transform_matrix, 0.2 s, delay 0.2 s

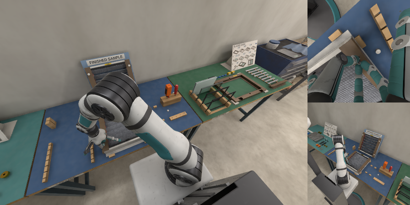R 414 357 80, 0 0 -100, 100 -1 0, 7, tips 0 -11 146, 109 -35 133, 7 9 146, -7 9 146, -109 -35 133. Base. Camera 12 158 845, 59 -26 -76, -40 -92 0
matrix: 0.005 1.000 -0.002 0.414 1.000 -0.005 0.001 0.357 0.001 -0.002 -1.000 0.080; gripper: 0.007; thumb: 0.000 -0.011 0.146; index: 0.109 -0.035 0.133; middle: 0.007 0.009 0.146; ring: -0.007 0.009 0.146; little: -0.109 -0.035 0.133
base: 0.000 0.000 0.000

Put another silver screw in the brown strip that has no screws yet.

matrix: 0.005 1.000 -0.002 0.410 1.000 -0.005 0.001 0.357 0.001 -0.002 -1.000 0.077; gripper: 0.005; thumb: 0.000 -0.011 0.145; index: 0.109 -0.035 0.132
